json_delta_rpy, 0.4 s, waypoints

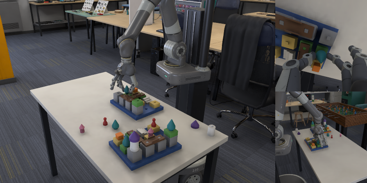R 439 116 80, 0 0 -100, 53 -85 0, 30, tips 0 -28 176, 30 96 176, 0 26 178, -30 95 176. Base. Camera 854 1399 684, -32 -85 -42, -94 35 0

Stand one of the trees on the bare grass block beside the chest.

{"arm": {"position": {"x": 1.0, "y": -0.3, "z": -0.3}, "rotation": {"roll": 0.0, "pitch": 0.0, "yaw": -4.5}, "grip": 0.10, "thumb": {"thumb_x": 0.0, "thumb_y": 10.6, "thumb_z": -3.0}, "index": {"index_x": 0.0, "index_y": -0.4, "index_z": 0.2}, "middle": {"middle_x": 0.0, "middle_y": -16.8, "middle_z": -5.6}, "ring": {"ring_x": 0.0, "ring_y": -0.4, "ring_z": 0.2}}, "base": {"forward": 0.2, "left": 0.0, "turn_left": 0.0}}
